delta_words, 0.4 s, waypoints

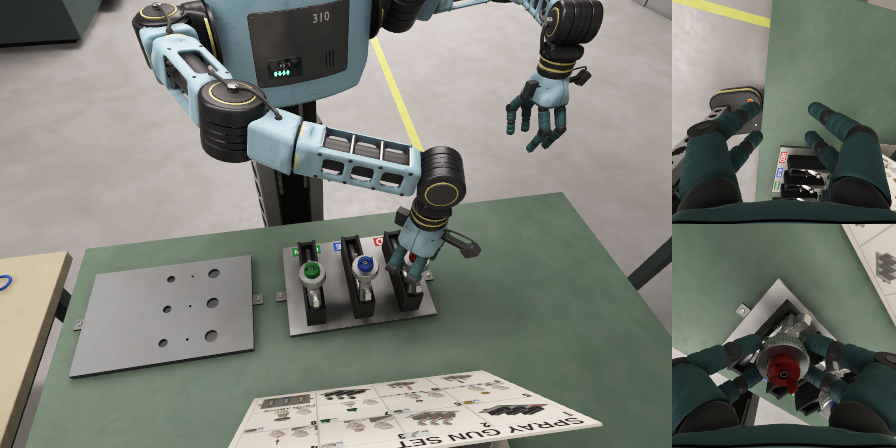R 149 597 403, 0 100 0, -59 0 -81, 38, tips 19 -27 111, 19 27 112, -19 27 112, -19 -28 112. L 407 500 665, 2 100 -9, 31 -9 -95, 49, tips 19 33 131, 19 -33 131, -19 -33 131, -19 33 131. Base. Camera 715, 1 77 64, 100 -1 0

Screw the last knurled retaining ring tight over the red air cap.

R up 1 ccw 58 close 1t500500500i500500500m500500500r500500500 L right 0 open 1t500501500i500499500m500499500r500500500 B500500500
